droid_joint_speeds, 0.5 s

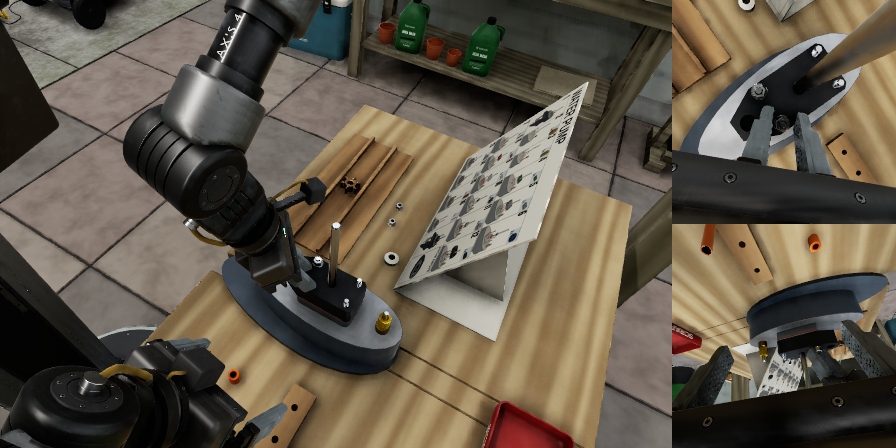R joints 60 22 -59 116 -81 -24 95, 466 -8 992, 17 56 -81, -96 29 0, 110. L joints 103 5 -129 122 -72 -22 58, 474 173 948, 37 24 -90, 54 -84 0, 22. Torso joints 802. Base. Camera 602 -128 1468, -18 61 -77, 94 34 5

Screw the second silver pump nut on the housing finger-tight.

[-0.01, 0.01, 0.00, 0.00, 0.01, -0.01, -0.01, 0.00, 0.02, -0.15, -0.04, -0.25, -0.01, 0.42, 0.58, 0.80, 0.004, 0.000, 0.000, 0.000]
